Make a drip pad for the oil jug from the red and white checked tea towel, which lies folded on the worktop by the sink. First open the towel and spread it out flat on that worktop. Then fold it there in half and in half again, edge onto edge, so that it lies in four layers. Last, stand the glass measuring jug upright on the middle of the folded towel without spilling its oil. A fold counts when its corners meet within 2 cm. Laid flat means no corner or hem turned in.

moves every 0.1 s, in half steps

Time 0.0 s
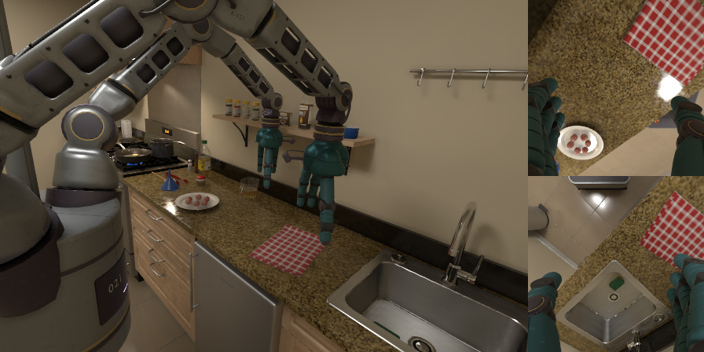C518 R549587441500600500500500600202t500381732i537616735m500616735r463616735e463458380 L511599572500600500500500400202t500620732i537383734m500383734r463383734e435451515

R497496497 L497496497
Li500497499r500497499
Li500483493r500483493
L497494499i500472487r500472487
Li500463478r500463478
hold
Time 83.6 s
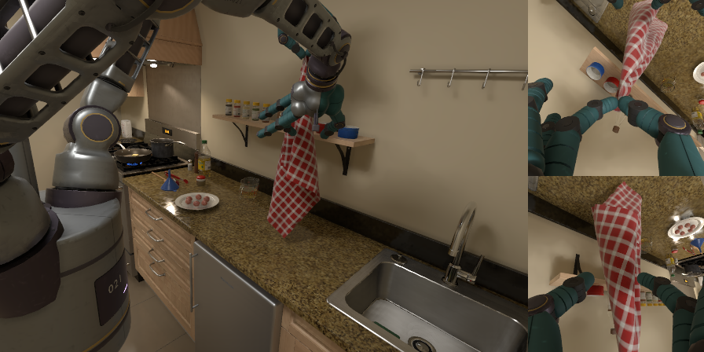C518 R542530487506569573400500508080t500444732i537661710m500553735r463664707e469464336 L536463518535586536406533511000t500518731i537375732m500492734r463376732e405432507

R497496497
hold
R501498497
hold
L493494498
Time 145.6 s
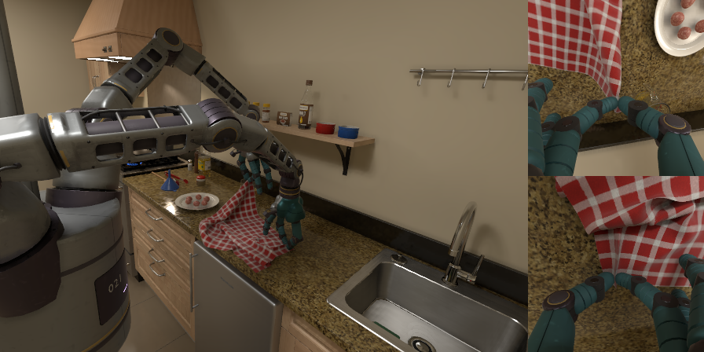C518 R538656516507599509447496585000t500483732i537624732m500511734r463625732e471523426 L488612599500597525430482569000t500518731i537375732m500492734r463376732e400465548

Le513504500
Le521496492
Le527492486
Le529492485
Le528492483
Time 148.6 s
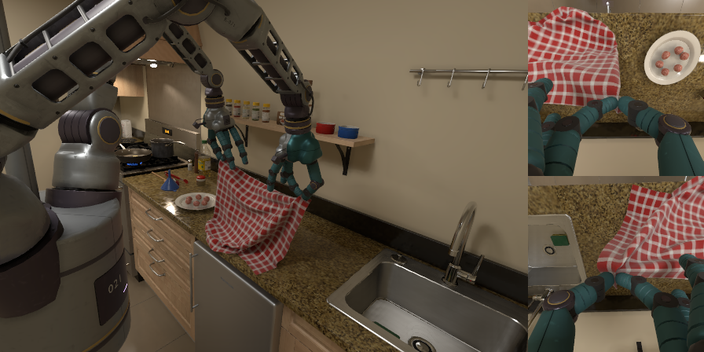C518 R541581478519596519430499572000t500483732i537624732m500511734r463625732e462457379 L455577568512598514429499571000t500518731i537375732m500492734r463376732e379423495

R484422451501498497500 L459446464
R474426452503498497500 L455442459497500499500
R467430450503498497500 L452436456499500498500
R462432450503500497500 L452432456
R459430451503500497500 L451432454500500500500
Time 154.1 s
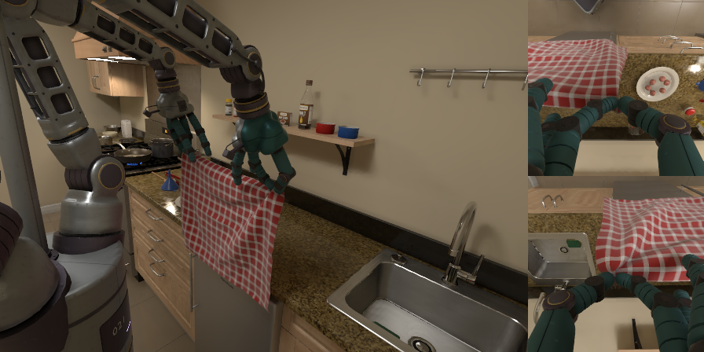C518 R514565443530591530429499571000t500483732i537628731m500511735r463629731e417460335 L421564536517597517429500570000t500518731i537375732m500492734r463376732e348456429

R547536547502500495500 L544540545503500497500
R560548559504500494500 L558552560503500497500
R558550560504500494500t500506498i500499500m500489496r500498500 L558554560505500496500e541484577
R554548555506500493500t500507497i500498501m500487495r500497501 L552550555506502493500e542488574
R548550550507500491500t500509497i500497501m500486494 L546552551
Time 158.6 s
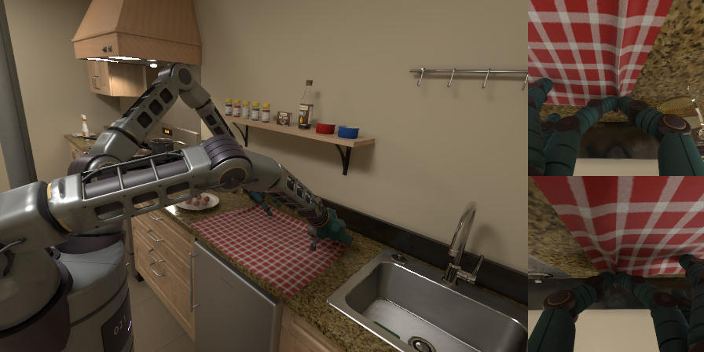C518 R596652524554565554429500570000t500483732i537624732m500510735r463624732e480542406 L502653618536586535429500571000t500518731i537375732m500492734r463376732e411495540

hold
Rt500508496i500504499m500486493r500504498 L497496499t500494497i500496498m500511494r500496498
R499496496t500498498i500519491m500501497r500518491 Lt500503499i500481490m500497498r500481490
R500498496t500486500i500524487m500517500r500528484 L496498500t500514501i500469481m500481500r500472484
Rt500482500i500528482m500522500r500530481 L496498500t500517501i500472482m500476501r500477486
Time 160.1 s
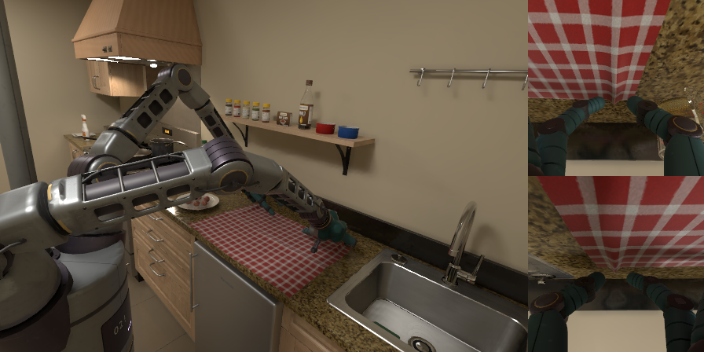C518 R597653522554565554429500571039t500465732i537665706m500533735r463664706e481543405 L501654619536586535429500571040t500535732i537335706m500467734r463336707e411496541

L497496499
hold
hold
hold
hold
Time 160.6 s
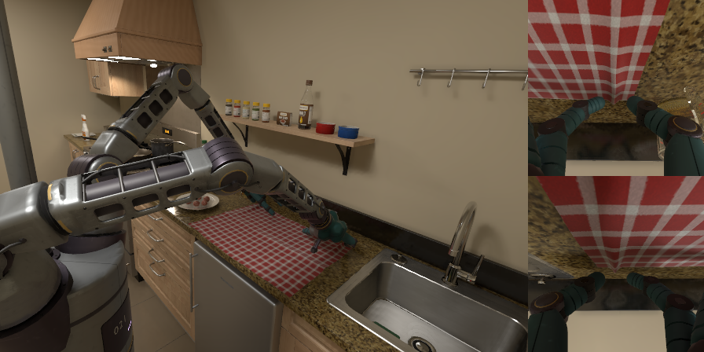C518 R597653522554565554429500571039t500465732i537665706m500533735r463664706e481543405 L501654619536586535429500571040t500535732i537335706m500467734r463336707e411496541

hold
hold
hold
hold
hold
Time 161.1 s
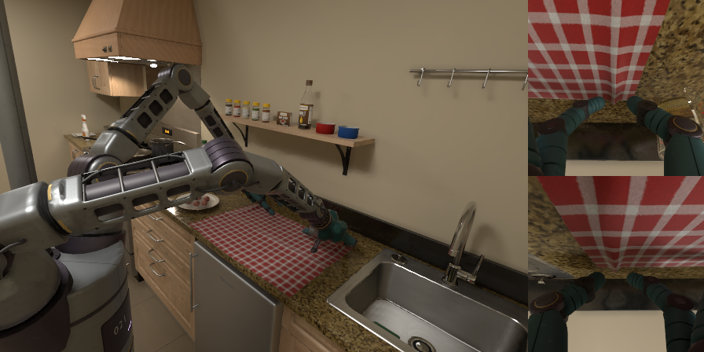C518 R597653522554565554429500571039t500465732i537665706m500533735r463664706e481543405 L501654619536586535429500571040t500535732i537335706m500467734r463336707e411496541

hold
hold
hold
hold
hold
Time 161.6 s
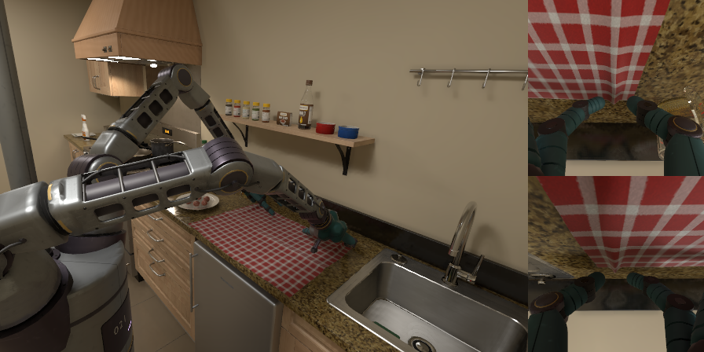C518 R597653522554565554429500571039t500465732i537665706m500533735r463664706e481543405 L501654619536586535429500571040t500535732i537335706m500467734r463336707e411496541

hold
hold
hold
R483464483 L485464482
R467434469500502500500 L469434469500498500500
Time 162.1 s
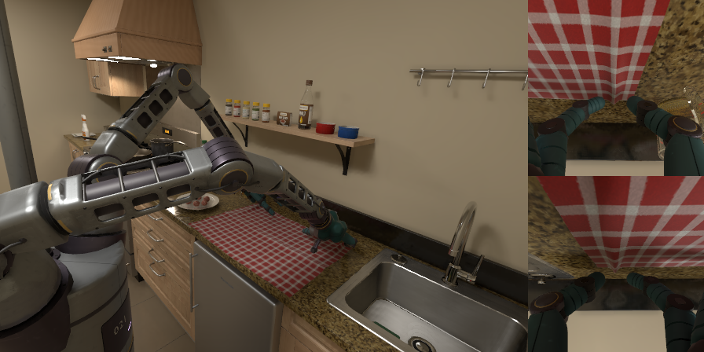C518 R597652521554565554429500571039t500465732i537665706m500533735r463664707e480540405 L500653619536586535429500571040t500535732i537335706m500467734r463336707e410495540

R458418460501510508500 L460422459496488500500
R456438461501522519500 L460438459489478500500
R465466464500534530500 L466466466481464501500
R469482469500540536500 L472480470477454500500
R469486469501544538500 L471486468473450501500
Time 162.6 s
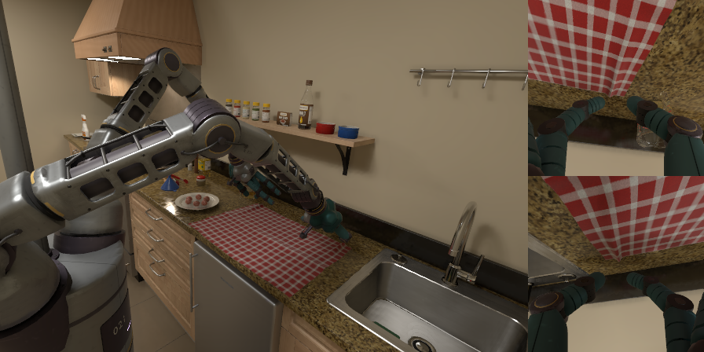C518 R588639512553572545446487583040t500465732i537664706m500533735r463664707e472521405 L491640610529589534415508552040t500535732i537335706m500467734r463336707e403483531

R470486464502546540500 L467484467475450501500
R467482463502546540500 L462482467474448499500
R467482463502546540500 L464484466474448499500
R467486463502544540500 L465486468472450500500
R471488462502544540500 L466488472473450501500
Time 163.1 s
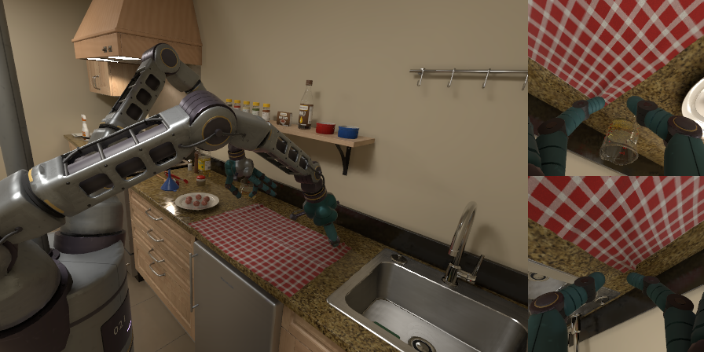C518 R580637502541586529489472596040t500465732i537665706m500533735r463664707e470517406 L482638602518595524402516507040t500535732i537335706m500467734r463336707e401480528

R473490461502544540500 L464488473473450501500
R472490464502546540500 L466490470475450501500
R472498464501546538500 L462498471477448500500
R474508465498546535500 L461508474477448500500
R481524465491548527500 L457524475480448503500e505518519
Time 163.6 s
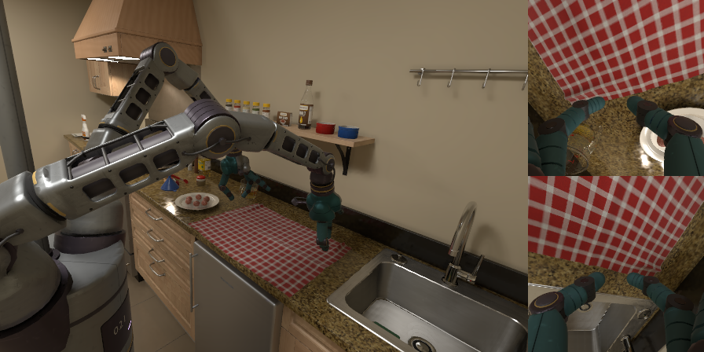C518 R573637493522596519536474590040t500465732i537665706m500533735r463664707e472523407 L473637595510599511410514460040t500535732i537335706m500467734r463336707e400480528

R485536469482550520500 L455536476483448506500
R486542473475550513500 L458540477488454507500
R487538477476544511500 L464534483491462505500
R489524483485526506500 L478518487495480504500
hold
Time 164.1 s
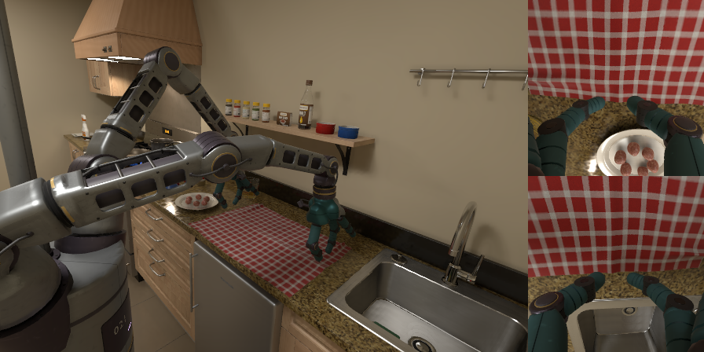C518 R571647486512599498570493571040t500465732i537665706m500533735r463664707e472542420 L464647591504600503430505429040t500535732i537335706m500467734r463336707e402483531

R493496494497500499500
R494496496
R497498497500500500500 L498496501500500500500
L500498500
R497496497
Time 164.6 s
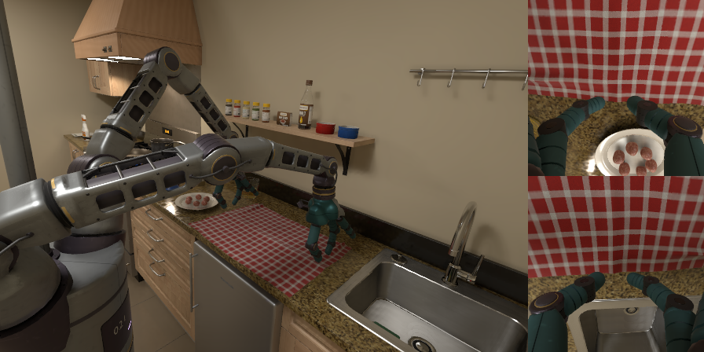C518 R571647486512599497570494571040t500465732i537665706m500533735r463664707e472543421 L464647591503600503430504429040t500535732i537335706m500467734r463336707e402483531

hold
hold
hold
R496520495t500499500m500501500 L497520499t500501500m500499500
R495542493 L497542499
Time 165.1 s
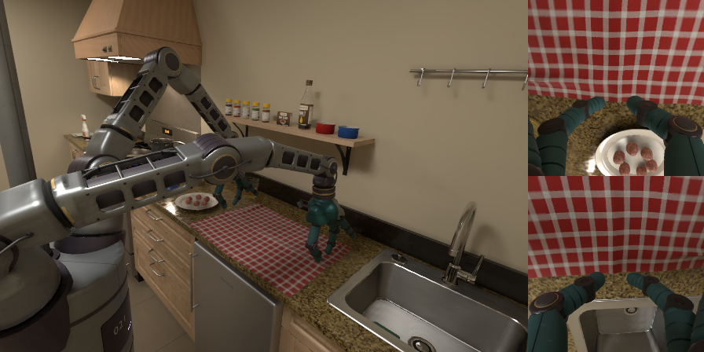C518 R570647486512599497570493571040t500465732i537665706m500533735r463664707e472543421 L464647591504600503430505429040t500535732i537335706m500467734r463336707e403483531

R493552494 L496552500
R494538496 L497538499t500501500
R494516496500500500500 L497516499
L496502495
hold
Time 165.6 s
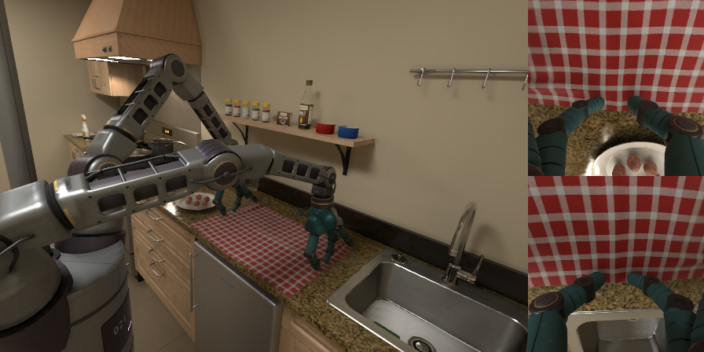C518 R570656485512599497570494571041t500465731i537665706m500534735r463664707e473547421 L464656591503600503430504429042t500536732i537335706m500466735r463336707e406488535

R497498497t500498501 L497496499
hold
hold
hold
Rt500498501
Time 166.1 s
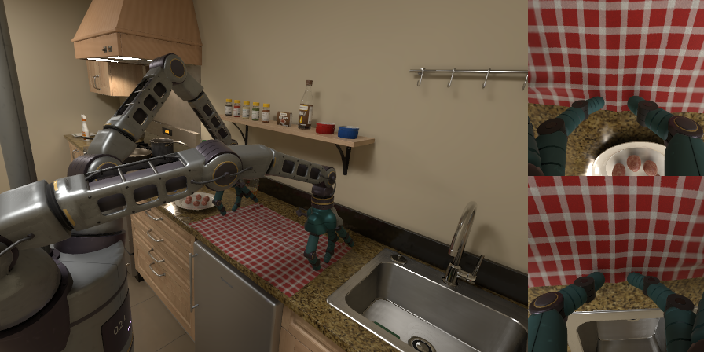C518 R570656485512599497570494571041t500464732i537665706m500534735r463664707e473547421 L464656591503600503430504429042t500536732i537335706m500466735r463336707e406488535

L497498499
hold
hold
Rt500497501
L499496498
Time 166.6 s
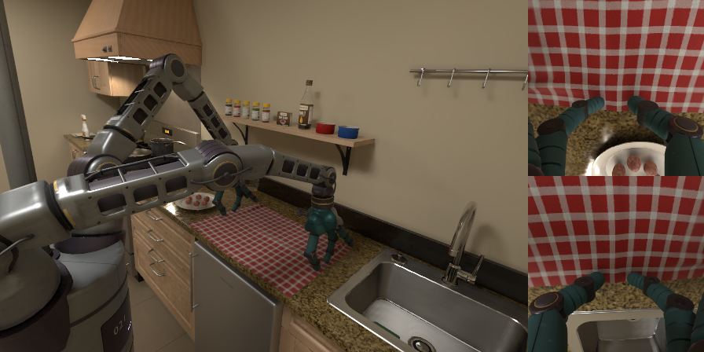C518 R570656486512599497570494571041t500464732i537665706m500534735r463664707e473547421 L464657591503600503430504429042t500536732i537335706m500466735r463336707e406488535

hold
L499498498
R497502497 L497500499
L497502499
hold
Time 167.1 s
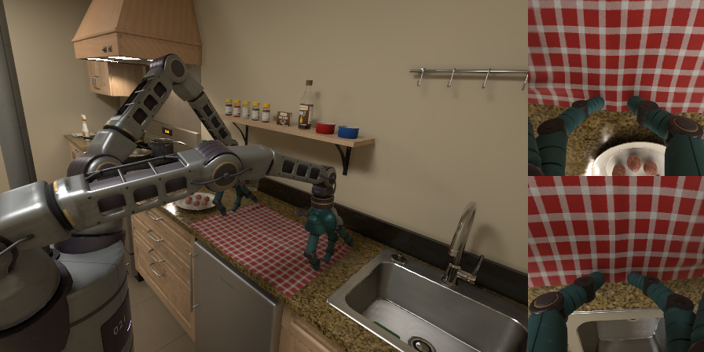C518 R570656486512599497570494571041t500464732i537665706m500534735r463664707e473548421 L464657591503600503430504429042t500536732i537335706m500466735r463336707e406488535

hold
Rt500497501
hold
hold
Rt500496501
